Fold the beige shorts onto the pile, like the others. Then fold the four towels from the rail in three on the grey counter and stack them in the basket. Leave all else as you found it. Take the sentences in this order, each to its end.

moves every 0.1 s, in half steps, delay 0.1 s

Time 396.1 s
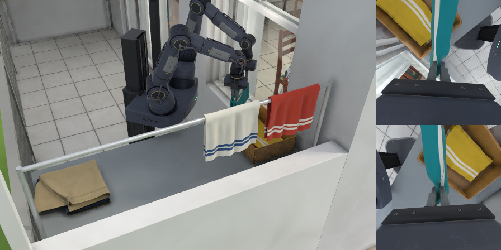C538 R562777663500600500595500467008e493684645 L578777709500600500406500533008e516680739

hold
hold
hold
hold
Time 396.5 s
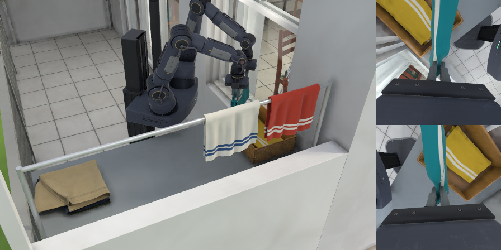C538 R562777662500600500595500468008e494684645 L578777709500600500406500533008e516681739

R510498494500494500500 L502498496500494500500
R521498485500490500500 L506498490500490500500
R527500479500488500500 L508500486502488499500
R530500480501486497500 L510500485501486497500
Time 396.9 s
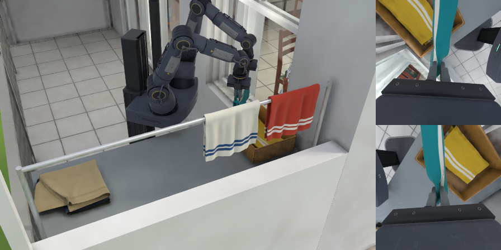C538 R566777659500600501596501473008e497685644 L579777706500600501404500528008e516681737

R533498481501486497500 L511498487499486498500
R534496480499486498500 L511498487499484498500
R536498479499484498500 L511498484501482497500
R539500479500482496500 L511498484501482497500
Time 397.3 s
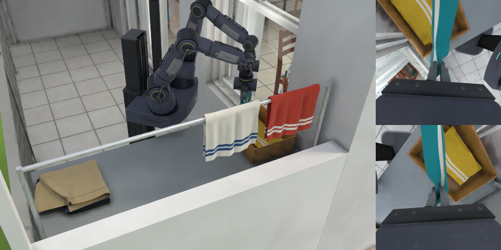C538 R573777655501600501598500482008e500687643 L581777704501600501402501518008e517682734

R541500478500482496500 L511498484501482497500
R542498480501482497500 L511498484501482497500
R541498483501482497500 L510500482501482497500
R543498482500480496500 L510500482501480497500
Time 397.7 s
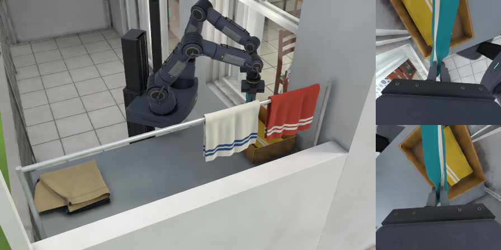C538 R582777651503600502600498495008e506691642 L584777700503600502400503505008e518684729

R544498483500480496500 L511498484501478497500
R543500486500480496500 L511498484501478497500
R546502487500478496500 L512500481500478496500
R550502486500476496500 L512502481500476496500e499518468
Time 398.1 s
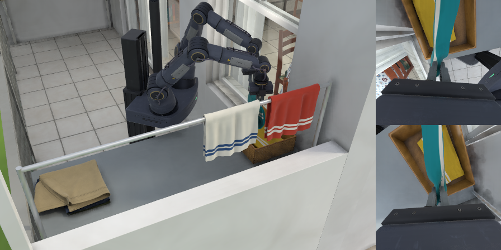C538 R593777647505600503599494512008e515698640 L588777695506600503401506488008e518688723

R551506488500474496500 L512506481500474496500
R552508490500472493500 L511508479499474494500
R550510491500474493500 L512510481500474493500
R547512493500476493500 L510512482500476493500
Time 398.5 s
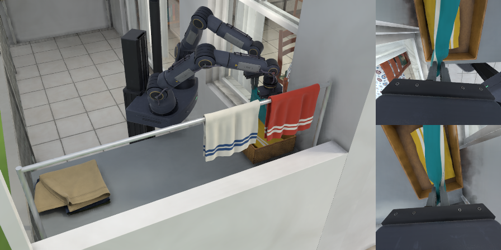C538 R605779644508600504595491531008e523706640 L591779690509600504405510469008e518691716

R543514498500480493500 L511516487501480495500
R537516499500484493500 L509516492500484496500
R529520501500488493500 L507520496500488496500
R522524506501494495500 L507524500501492495500
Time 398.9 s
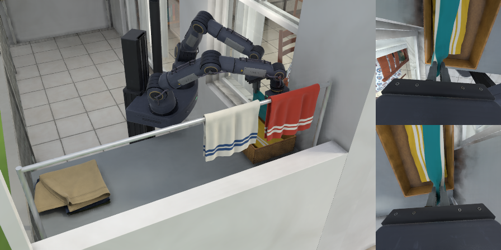C538 R613783644512599506590486542008e528713640 L593783688512599506410513458008e518695712

R518532508501496495500 L508532502501494495500
R516542507501496495500 L510540506501496495500
R510542506 L508544505e510522478
R503540505 L505542504501500497500
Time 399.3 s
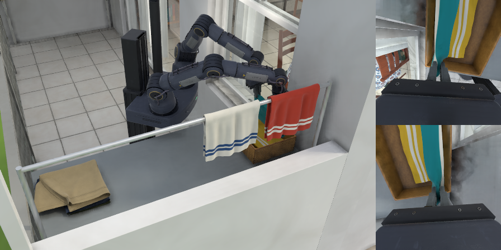C538 R617792645515599508588483544008e531717640 L595792688515599507412516456008e520698708

R498536501 L501538502
R498536501 L498534501
R498534501 L497532502
R496526500 L497526502
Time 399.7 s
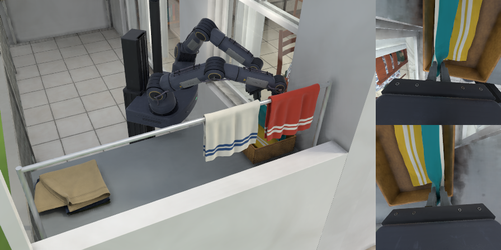C538 R617800645515599508588483544008e533720639 L596800688515599508411517457008e522701706

R496514500 L497516502
hold
hold
hold
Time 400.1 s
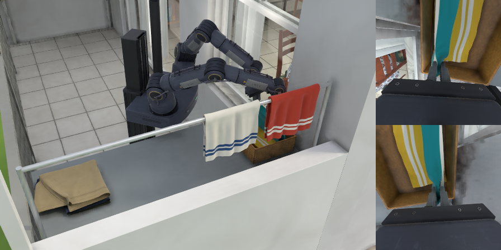C538 R617802645515599508588483544008e533720639 L595802688515599508411517457008e523702705

hold
R499498503
R500496504 L499496503
hold
hold
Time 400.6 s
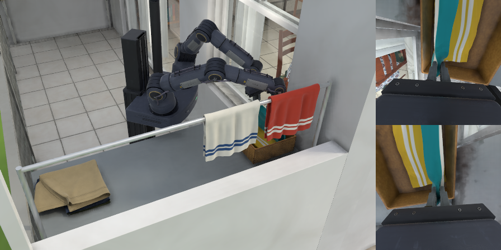C538 R617802645515599508588483544008e533721639 L595802688515599507411517457008e523702705

hold
hold
R495506499 L496506500
R492512498 L493514500500498500500
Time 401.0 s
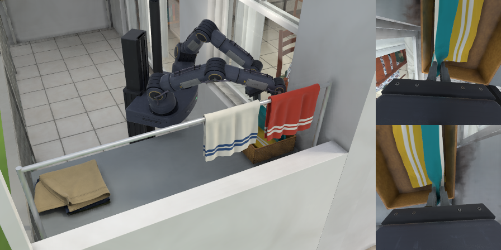C538 R617802645515599508588483544008e533721639 L595802688515599507411517457008e523702705

R491516496 L490518499
R488518495e501508486 L489518497
R485522495 L488520495
R485522495500498500500 L486522497498498501500
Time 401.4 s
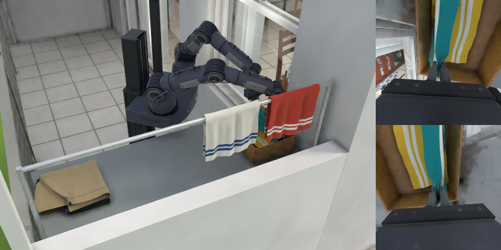C538 R615807644515599508588483544008e532721636 L593807687515599508412517456008e523704703

R485520495498498501500 L484522496
R483522494498500501500 L483522494499498503500
R482524492499500503500 L482522492499500503500
R480524491499500503500 L482524492
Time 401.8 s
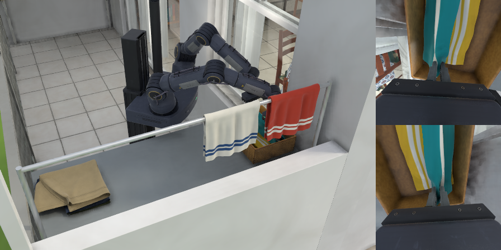C538 R611812642514599507589485544008e532721635 L590812686513599507412515456008e523706702

R480522493498500504500 L480524493498498504500e500512488
R477522493 L477524493498498504500
R479522492498498504500 L479522492498500504500
R476524491498498504500 L478522490498500504500
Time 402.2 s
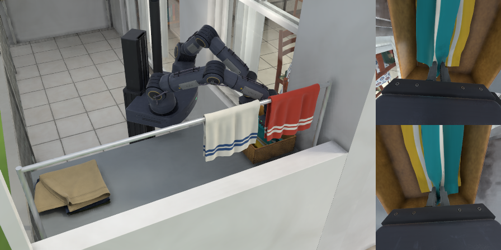C538 R607817640511599506589487544008e531722634 L586818684511599506411512456008e523708700

R476524491498500504500 L476524491498500504500
R475520489498500504500 L473522490498498504500
R472518489496500505500 L472520489496498505500
R473518490496498505500 L475518489496500505500
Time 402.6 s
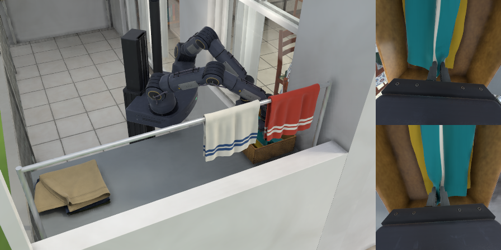C538 R603822638509600504589490544008e531722633 L581822681508600504411509455008e523709699

R477518493497498507500 L477518493499500505500
R482518492497500507500 L482518492499500505500
R488518495497500507500 L488518495497500507500
R496518500 L496518500497500507500
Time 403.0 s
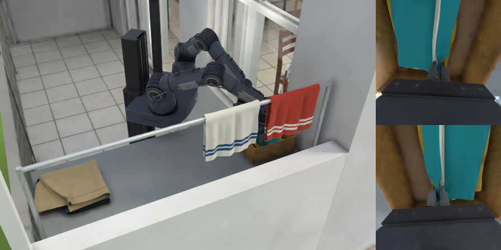C538 R598827635504600502589496545008e532723632 L577827679504600502411505455008e524711698

R500516504496500505500 L502516503496500505500
R503514505497500507500 L506516506496500505500
R503508505
L499502503499500503500
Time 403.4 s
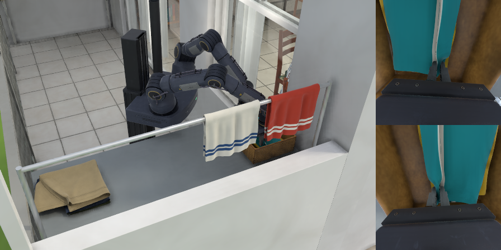C538 R599830636500600501589499545008e534727634 L578830680501600500411501455008e529712699

hold
hold
R500498500498500501505 L499500503500500500514
R500498500498500501515
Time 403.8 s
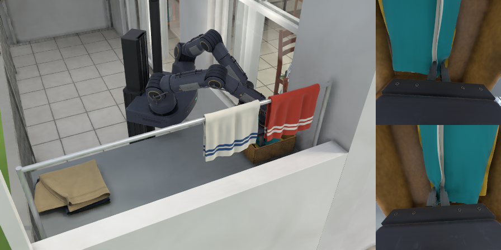C538 R599830636500600501590499545008e534727634 L578830680501600500411501455008e529712699

hold
R498500501500500500528 L497498502498500501528
hold
R498498501498500501523 L498498501500500500518
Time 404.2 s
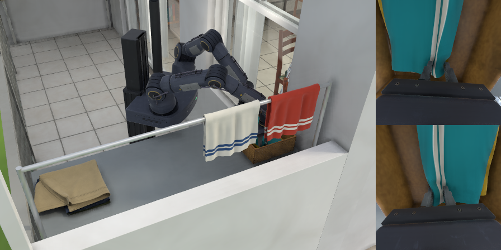C538 R599830636500600501590499544033e534727634 L577830680500600500410500455036e529712699

L498500501500500500500
R498498504498500501509 L498500501500500500509
hold
hold
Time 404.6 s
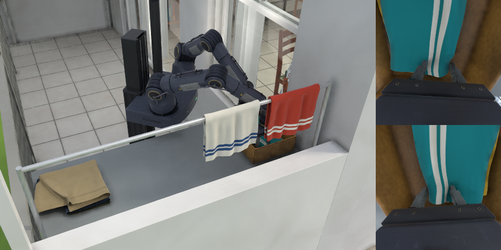C538 R599830636500600499590501544058e534727635 L577831680500600500410500455058e529712699

hold
R498484501 L498482501
R498468501 L497466502
R498456501501500497500 L497458502498500501500e485478509
R497456502 L498456504
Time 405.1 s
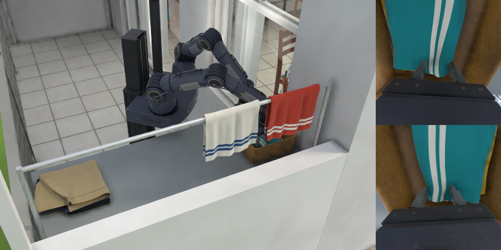C538 R599826636500600500590500544058e533723635 L577826679500600500410500455058e527709701

R496452500500502500500 L499450503
R496448500500502500503 L498448504500502500500
R495440499500504500500 L498442508500504500500
R488436500500506500500 L497438511500508500503
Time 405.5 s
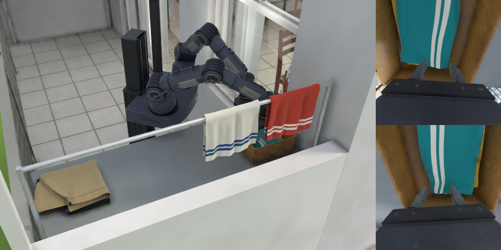C538 R599817635501600500590499544058e530719635 L577817680500600499410500456058e524704703

R485434498500510500495 L498436513500510500500
R482436497500512500494 L499436514500512500500e483472526
R482442497500514500500 L498442515500514500494
R480452498500514500500 L499454517500514500500
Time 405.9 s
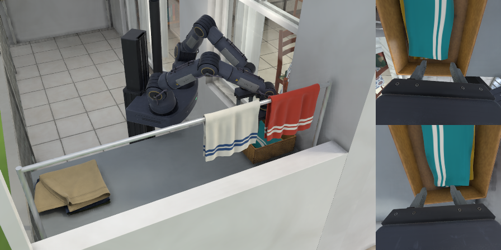C538 R595802635501600500593499536055e523709635 L577802682500600499407500464061e519695711

R477462500501516502500e478478494 L500464516500516500500
R475470501501518502500e478480494 L500472516500518500500
R469476502500520500500e477476500 L502476515500518500500
R464476505498522501503e473472505 L503476517500522500500
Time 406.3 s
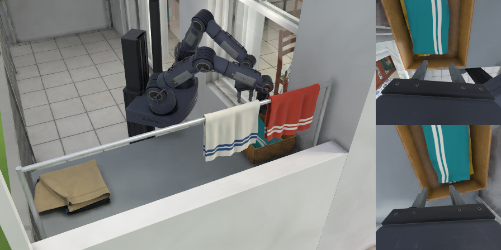C538 R590794634500600500597500524055e517703635 L577794686500600499403500476055e519692716

R461478509500524500500 L503478517500524500500
R459480513500524500497 L503480517502524499497
R454482513500526500500 L506482518501526497500
R453484514500526500500 L506486518499528498500
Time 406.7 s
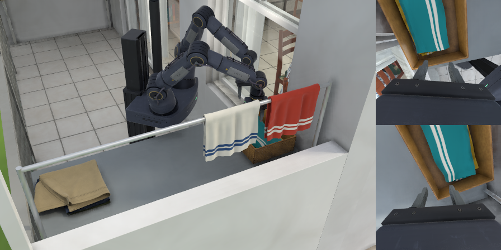C538 R582790636500600500600500506057e510696636 L578790689500600500400500494052e519689721

R454488516500528500500 L506488518500528500500
R452490517500528500500 L505490516500528500500
R452492517500528500500 L506492515500528500500
R454492516500526500500 L506494515500526500503
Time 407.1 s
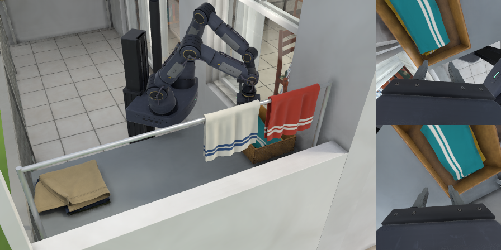C538 R573788639501600500599499488052e504691637 L580788692500600499401500512052e521687725

R458496516500524500503 L505496513500524500500e507500508
R462498514501522502500 L505498513500522500500
R477498509501514502500
R490498503500504500496 L499498503499504498503
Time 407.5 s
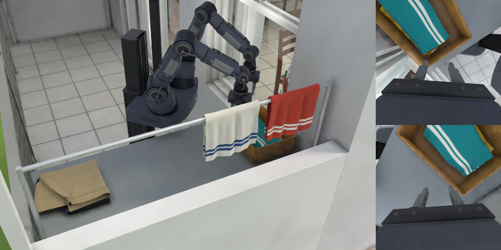C538 R564787642500600500595500468055e496687639 L581787695500600500405500532052e523687728

L498498501499500498503
R498498501 L498498501500500500497
R498498501500500500506
hold
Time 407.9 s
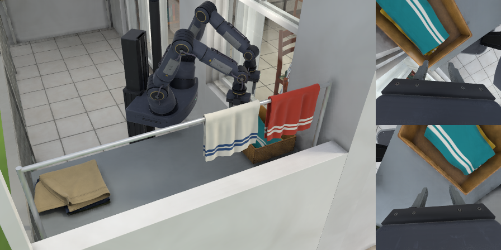C538 R563787642501600500595500468051e496687639 L581787695500600499405500532051e523687728

hold
hold
B500500498
B500501490
B499501478
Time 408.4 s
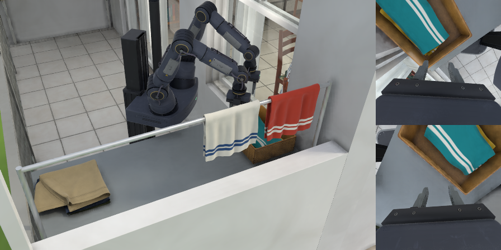C538 R563787641501600500595500467051e495687639 L581787694500600499405500533051e523687727

B498502466
R498498501 B497502457
B497503447
B497503438
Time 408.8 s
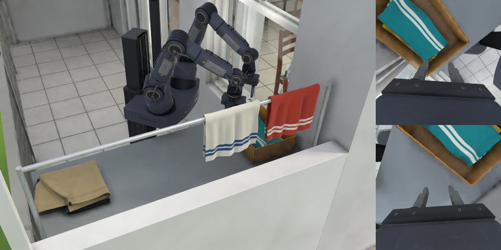C538 R553787632501600500590500457051e484687637 L577787683500600499410500543051e523687721

B497504432
B497504428
B497504424
B496504422
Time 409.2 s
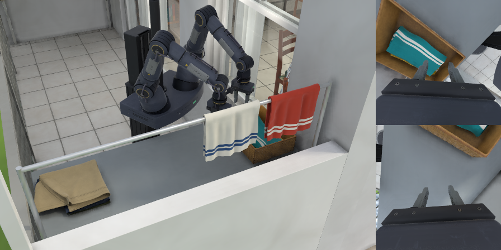C538 R533787617501600500579500439051e466687637 L567787662500600500421500561051e522687711

B496504421
B496504424
B497504429
B497504432
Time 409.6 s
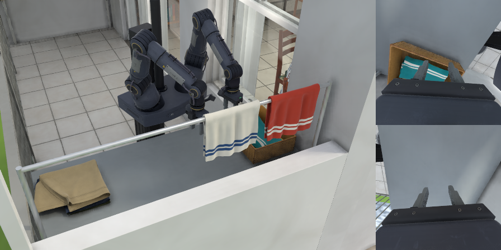C538 R507787607501600500563500422051e446687641 L550787642500600500437500578051e518687700

B497503442
B497503450
B498502458
B499502468
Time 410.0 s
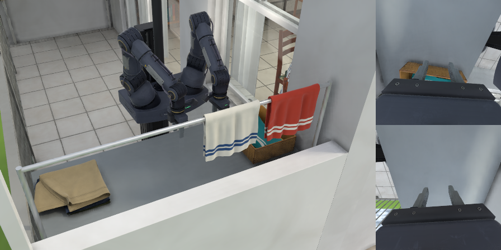C538 R487787603501600500549500413051e434687646 L536787630500600500451500587051e514687693

B499501480
B499500492
hold
hold
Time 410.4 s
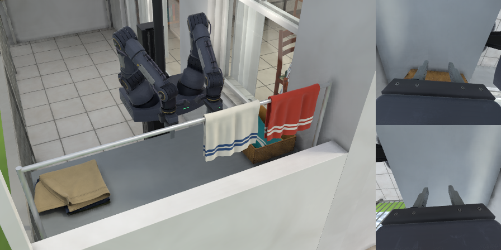C538 R481787602501600500545500410051e431687648 L531787627500600500455500589051e513687692

hold
Le489504495
Le469508492
Le455512488
